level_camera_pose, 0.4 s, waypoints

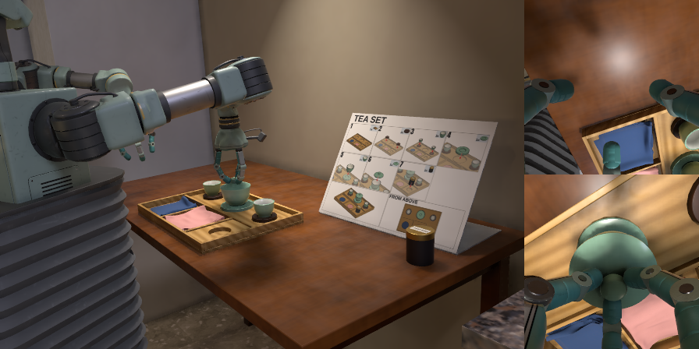R -106 340 1341, 0 100 0, -43 0 -90, 22, tips 0 -18 147, 17 11 147, -16 10 146. L -423 284 1532, 14 98 10, 64 -17 75, 75, tips 0 45 146, 39 -23 146, -39 -23 146. Base. Camera 442, -2 24 97, 100 7 0
R474585585500600500457500410022t500500500i500500500m500500500 L394571633514598510564483575075t500500500i500500500m500500500 B500500500

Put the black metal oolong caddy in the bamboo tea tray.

R473581585500600500457500410065t500475500i522512500m478512501 L394571633514598510564483575076m499500500
